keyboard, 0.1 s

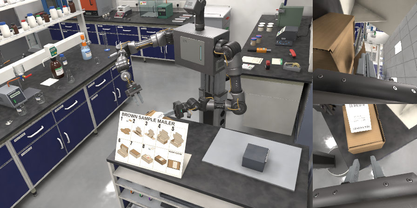R -204 967 1542, 39 83 -40, -71 0 -70, 30. L -31 987 1400, -93 7 -36, -10 -99 5, 0. Base. Camera 1995, -5 54 84, 100 9 0

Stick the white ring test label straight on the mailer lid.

R> d5 f2 s6 i1 j1
